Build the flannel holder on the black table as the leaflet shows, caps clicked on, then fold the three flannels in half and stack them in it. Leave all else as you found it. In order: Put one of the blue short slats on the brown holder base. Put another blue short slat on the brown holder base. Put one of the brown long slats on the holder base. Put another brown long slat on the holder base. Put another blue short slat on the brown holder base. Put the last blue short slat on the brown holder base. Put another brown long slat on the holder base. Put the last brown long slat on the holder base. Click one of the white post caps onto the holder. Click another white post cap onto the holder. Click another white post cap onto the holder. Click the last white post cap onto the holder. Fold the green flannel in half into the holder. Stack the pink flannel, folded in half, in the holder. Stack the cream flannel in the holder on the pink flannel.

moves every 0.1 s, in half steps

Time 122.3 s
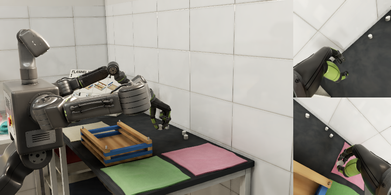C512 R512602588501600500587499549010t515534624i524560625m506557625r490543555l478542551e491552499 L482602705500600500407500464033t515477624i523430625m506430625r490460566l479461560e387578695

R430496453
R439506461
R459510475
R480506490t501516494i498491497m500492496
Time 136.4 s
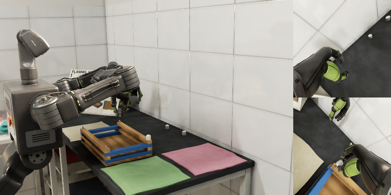C512 R466604650500600500576500565008t515534624i524560625m506555624r490543556l478542551e482547565 L482602705500600500407500464033t515477624i523430625m506430625r490460566l479461560e387578695

R499512495
R500512496
R501512494
R501510494
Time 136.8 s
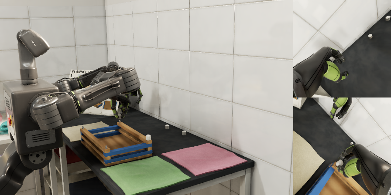C512 R466607650500600500576500566008t515534624i524560625m506555624r490543556l478542551e482548565 L482602705500600500407500464033t515477624i523430625m506430625r490460566l479461560e387578695

hold
R499500497
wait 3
R500500496
R500504496i497486495m500495498
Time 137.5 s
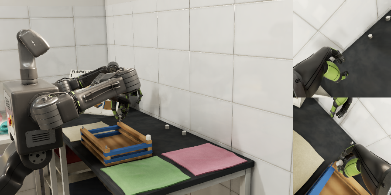C512 R466608649500600500576500565008t515534624i524560625m506555624r490543556l478542551e483549564 L482602705500600500407500464033t515477624i523430625m506430625r490460566l479461560e387578695

R499506497
R499506497
R499506497
R499506497
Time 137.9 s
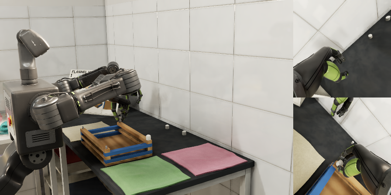C512 R466610649499600500576501565008t515534623i523561625m506555625r490543556l478542551e483550564 L482602705500600500407500464033t515477624i523430625m506430625r490460566l479461560e387578695

R499506497
R499504497
hold
hold
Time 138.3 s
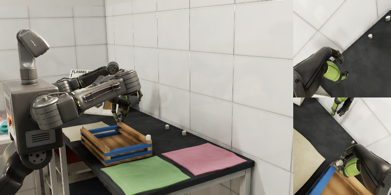C512 R466611649500600500576500565008t515534623i523561625m506555625r490543556l478542551e483550565 L482602705500600500407500464033t515477624i523430625m506430625r490460566l479461560e387578695

R499502497
R499506497
R499508497
R499512497
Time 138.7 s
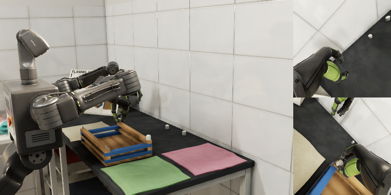C512 R466611649500600500576500565008t515534623i523560625m506554625r490543556l478542551e483550565 L482601705500600500407500464033t515477624i523430625m506430625r490460566l479461560e387578695

R499514497
R499514497
R499514497
hold
R499514497
Rm500497499
hold
R499508497
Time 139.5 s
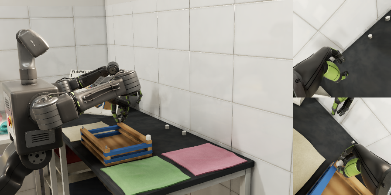C512 R466611649500600501576500565008t514534624i523560625m506554624r490543556l478542551e483551565 L482602705500600500407500464033t515477624i523430625m506430625r490460566l479461560e387578695

R499502497
R499496497
R499490497
hold
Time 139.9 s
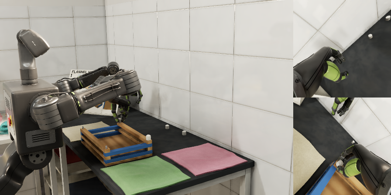C512 R466611649499600500576501565009t514534624i523560625m506554625r490543556l478542551e483550565 L482602705500600500407500464033t515477624i523430625m506430625r490460566l479461560e387578695

hold
R499494497t502515495i498489496m500497499
R499496497t501505499i499496499m500499500
R499498497t500499500i500501500m500501500
R499494497t500497500i500503500m500503500
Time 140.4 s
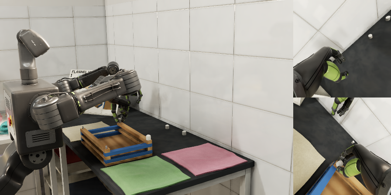C512 R466611649500600500576500565012t515531624i523561625m506555625r490543556l478542551e483550565 L482602705500600500407500464033t515477624i523430625m506430625r490460566l479461560e387578695

R499476497t500496500i500505500m500506500
R499456497t500489500i500512500m500517500r500498503l500498504
R498466496i500510500m500516500r500497504l500499503
Rt500495500i500505500m500510500r500499505l501498506
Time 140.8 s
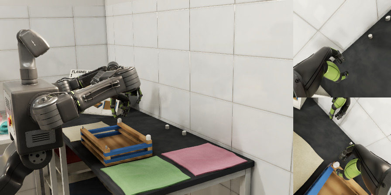C512 R466605649500600500576500565035t514522624i523572625m506571625r490541559l478540554e482547564 L482602705500600500407500464033t515477624i523430625m506430625r490460566l479461560e387578695

Rm501502500r500499503
Rl500500503
Rr500500502l500500502
Rr500500502l500500502
R518494497500502500500t501488500i500512500m500512500
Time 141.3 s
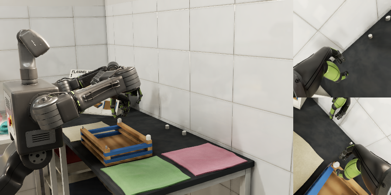C512 R466605649500600500576500565035t514522624i523572625m507572625r490540563l478539558e482547564 L482602705500600500407500464033t515477624i523430625m506430625r490460566l479461560e387578695

R551490493500506500500t501477500i500522500m500523500r500500502
R576490490500508500500r500500502
R582490489500508500500t500488500
R582496489500508500500
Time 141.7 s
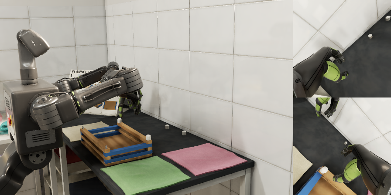C512 R480603648499600500579501562078t515500624i523593625m507594625r490540565l479539559e485548559 L482602705500600500407500464033t515477624i523430625m506430625r490460566l479461560e387578695

R583506487501508498500
R583516487501508498500
R581518486500508500500
R584518485500508500500
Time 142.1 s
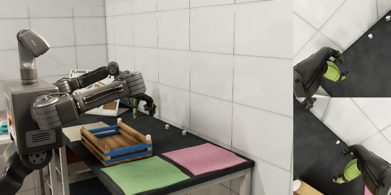C512 R498606646499600499582501557080t515499625i523594625m507594625r490540566l479539559e488551555 L482602705500600500407500464033t515477624i523430625m506430625r490460566l479461560e387578695

R584518485501508498500
R584518485501508498500
R585518483501508498500
R584520485501508498500
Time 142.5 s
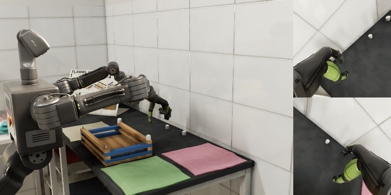C512 R517611644500600499586501552080t515499625i523594625m507594625r490540566l479539559e490556554 L482602705500600500407500464033t515477624i523430625m506430625r490460566l479461560e387578695

R581518486501506498500
R571520491500506500500
R558524497
R545530504
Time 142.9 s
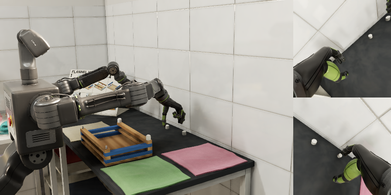C512 R533616643499600499588501548080t515499625i523594625m507594625r490540566l479539559e489561557 L482602705500600500407500464033t515477624i523430625m506430625r490460566l479461560e387578695

R542532504
R531524502
R514510499
R501500498
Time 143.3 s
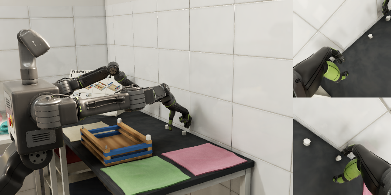C512 R539622644499600499588501548080t515499625i523594625m507594625r490540566l479539559e487566561 L482602705500600500407500464033t515477624i523430625m506430625r490460566l479461560e387578695

hold
hold
R500512500
R502526501
